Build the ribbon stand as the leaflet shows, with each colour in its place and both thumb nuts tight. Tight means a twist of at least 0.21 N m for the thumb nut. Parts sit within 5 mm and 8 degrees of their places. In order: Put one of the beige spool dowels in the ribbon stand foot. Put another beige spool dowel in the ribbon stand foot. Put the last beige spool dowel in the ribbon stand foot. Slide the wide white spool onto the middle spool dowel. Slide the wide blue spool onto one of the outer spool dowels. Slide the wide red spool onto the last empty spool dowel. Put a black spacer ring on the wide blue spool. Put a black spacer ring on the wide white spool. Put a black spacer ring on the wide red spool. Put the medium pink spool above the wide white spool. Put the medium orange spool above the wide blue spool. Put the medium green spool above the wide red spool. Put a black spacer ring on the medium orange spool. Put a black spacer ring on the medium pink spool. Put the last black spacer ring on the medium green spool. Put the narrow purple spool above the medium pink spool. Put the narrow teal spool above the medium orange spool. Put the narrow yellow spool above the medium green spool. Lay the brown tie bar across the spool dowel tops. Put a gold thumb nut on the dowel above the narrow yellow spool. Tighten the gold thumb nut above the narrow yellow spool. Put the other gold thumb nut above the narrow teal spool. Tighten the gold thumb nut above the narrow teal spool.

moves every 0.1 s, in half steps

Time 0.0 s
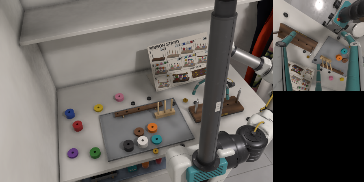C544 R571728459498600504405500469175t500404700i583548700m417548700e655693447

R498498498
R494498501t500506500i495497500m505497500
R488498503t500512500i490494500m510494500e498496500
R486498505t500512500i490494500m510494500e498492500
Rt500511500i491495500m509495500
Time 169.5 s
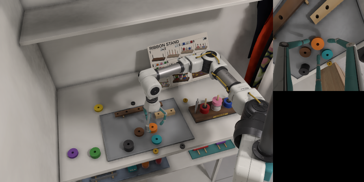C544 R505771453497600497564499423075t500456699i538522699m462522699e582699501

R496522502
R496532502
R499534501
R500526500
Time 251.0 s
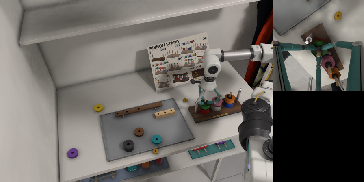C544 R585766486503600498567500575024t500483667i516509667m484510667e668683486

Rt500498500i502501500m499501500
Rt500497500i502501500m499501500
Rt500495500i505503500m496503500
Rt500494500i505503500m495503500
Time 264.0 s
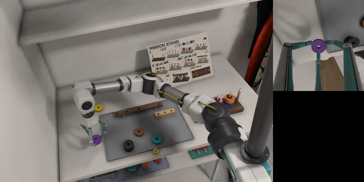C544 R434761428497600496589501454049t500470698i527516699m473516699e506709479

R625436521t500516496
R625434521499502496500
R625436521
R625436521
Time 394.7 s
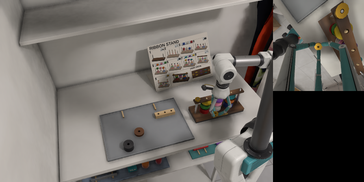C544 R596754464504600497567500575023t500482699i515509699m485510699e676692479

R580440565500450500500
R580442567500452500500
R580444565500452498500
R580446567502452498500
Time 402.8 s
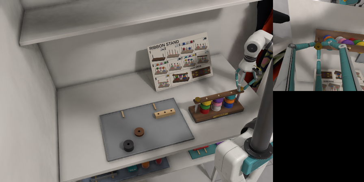C544 R627748503500600504401500511023t500481699i516508699m486509699e704696454

Rt501514496i482489493m512486494
hold
R498498498
hold
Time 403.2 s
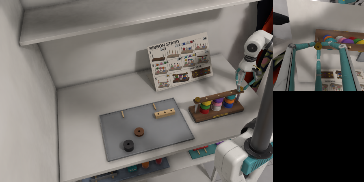C544 R627748503500600504401500513023t500481699i516508699m486509699e704696455

hold
R500498498
hold
R498498498
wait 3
R500498498500486500500t500509498i490493497m508492497
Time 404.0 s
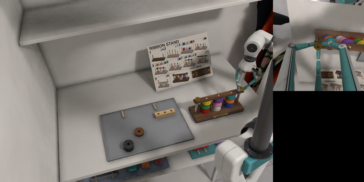C544 R627747503501600504401500513023t500481699i515508699m485508699e704696455

R502500498500476500500t500502500i498499500m501499500
R502500498500476500500t500499500i501500500m499501500
R503500496500478498500t500499500i501500500m499501500
R501500496500452500500t500498500i502500500m499501500
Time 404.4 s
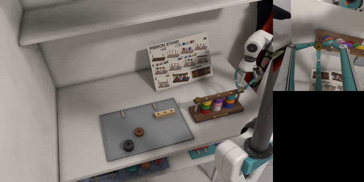C544 R627748502500600504400500499028t500479699i517511700m483510699e704696454

R501500496500414500500t500497500m498501500
R499498496500382500500i503500499m497501499
R499498496500368500500
R499496496500364500500t500499500i503501500m498501501
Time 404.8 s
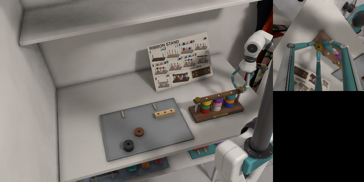C544 R626748499498600503420500440033t500477700i520511699m481511698e705696454

R499498496500364500500t500499500i502501500m498502501
R498498498500362500500t500499500
R498498498500362500500
R498496498500362500500
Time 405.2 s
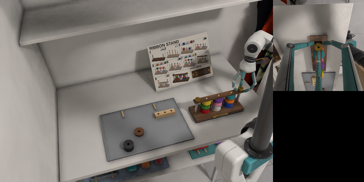C544 R627748495497600500486500401037t500475700i522512699m479512699e705696454

R498496498500364500500
R498496498500364500500
R498498498500364500500
R501498496500362500500
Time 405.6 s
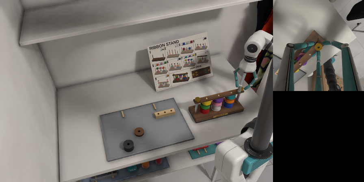C544 R631748493498600497559499420037t500475700i522512699m479512699e705697454

R501498496500362500500
R499496496500362500500
R498496498500364500500
R498498498498364500500
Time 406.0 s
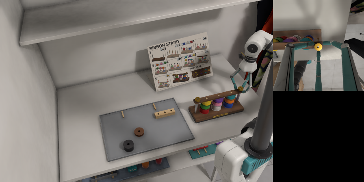C544 R634748494500600496597499475037t500475700i522512699m479512699e705697454

R498498498498364500500
R498498498500362500500
R498496498500362500500
R499496496500362500500
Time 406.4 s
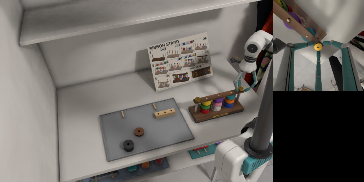C544 R637748498503600497581499559037t500475700i522512699m479512699e705697454

R499498496500362500500
R498498498500362500500e503494496
R498498498500364500500
R498496498498364500500
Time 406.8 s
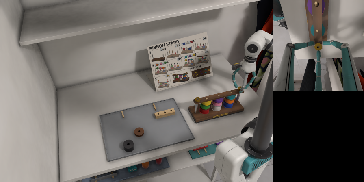C544 R636748502504600500516499599037t500475700i522512699m479512699e705697454

R498498498498364500500
R498498498498362500500
R498496498500370500500
R499496496500406500500
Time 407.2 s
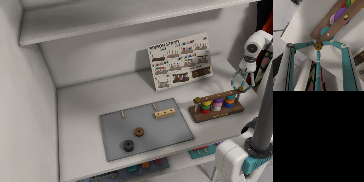C544 R632748504503600502443500582037t500475700i522512699m479512699e704697454

R498496498500448500500
hold
Rt500503500i498500500m502499500
Rt500505500i496498500m504498500
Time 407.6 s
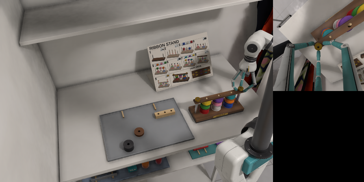C544 R631748504503600503432500573034t500477700i521512699m480512699e704697454

Rt500505500m504498500
Rt500505500i496498500m504498500
Rt500501500i496498500m504497500
Ri500500501m504497500
Rt500505499i497498499m503498499
Rt500511497i490494496m509494496
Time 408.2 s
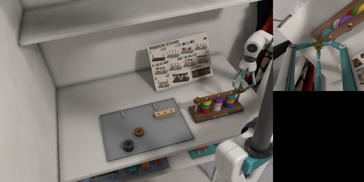C544 R631748504503600503432500573025t500481700i517510700m484509700e704697455

R499498496500508500500t500512496i488492495m511493495
R499498496502544500500
R501496496502588500500m511493496
R501496496502620500500i489493496m511492496
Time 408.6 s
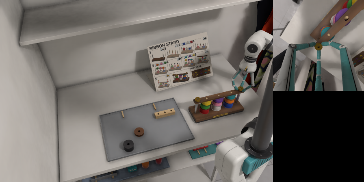C544 R633748503504600502456500590024t500482699i517509699m486510699e705697454

R498496498500634500500i488492496m511491496
R498496498500638500500i487492496m510490496
R498498498500640500500t500511497
R498498498502640500500i486493495m511490495
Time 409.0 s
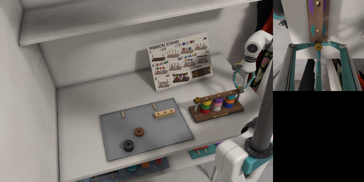C544 R636748501504600499532500595024t500482699i517509699m486510699e705697454

R498496498502642498500t500512496
R498496498502642498500i486492495m512490495
R498496498500642500500t500513496
R498496498502640500500m513490495
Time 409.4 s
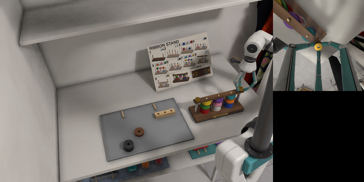C544 R637748497503600496590499543023t500482699i516509699m485509699e704697455

R498496498502640500500t500514496i484490494m515488494
R498496498502640500500e505494497
R498496498502640500500
R498496498502640500500i485490494
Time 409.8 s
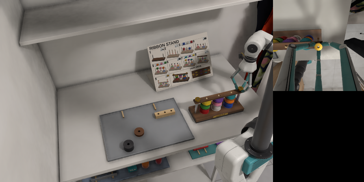C544 R634748494500600496597499475023t500482699i516509699m485509699e705697454

R498496498500640500500
R500496498500642500500
R500496498500642500500
R500496498502642498500
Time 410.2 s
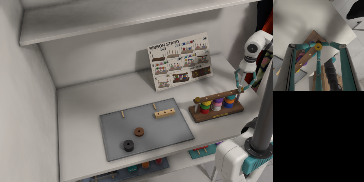C544 R630748493497600498540499408023t500482699i516509699m485509699e705697454

R500496498502640498500
R500496498502640498500
R500496498500640500500
R500496498500640500500
